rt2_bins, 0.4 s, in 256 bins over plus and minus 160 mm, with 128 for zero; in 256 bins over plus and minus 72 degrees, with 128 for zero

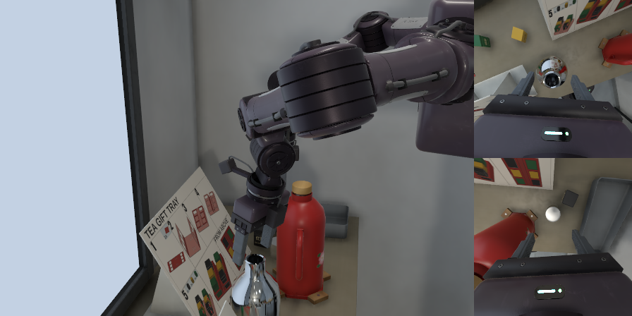R 526 -158 224, 1 0 -100, 45 -90 0, 76. L 372 287 282, 21 -3 -98, -17 -99 0, 75. Base. Camera -41 1032 761, 49 -81 -33, -86 -51 -1

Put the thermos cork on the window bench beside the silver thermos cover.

0 103 153 191 128 128 128 78 128 128 128 128 128 128 81 128 128 128
